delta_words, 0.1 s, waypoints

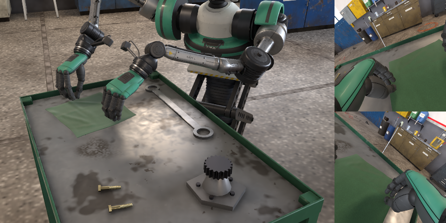R -305 487 1005, 2 97 -26, -64 -18 -75, 4, tips 15 37 124, 22 56 126, 4 56 125, -13 58 123, -29 59 110. L -167 486 887, -26 97 -2, 65 19 73, 3, tips 15 -38 125, 21 -57 126, 4 -56 125, -13 -58 123, -28 -58 110. Camera 1357, 0 48 88, 100 1 0

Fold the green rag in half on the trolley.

R left 1 away 3 tipaway 4 cw 3 tipright 2 open 42t500479501i499521500m500522500r501521499l501519499 L left 9 down 1 near 5 tipaway 2 cw 4 tipright 4 open 42t500522500i499480498m500480500r501479499l500479499
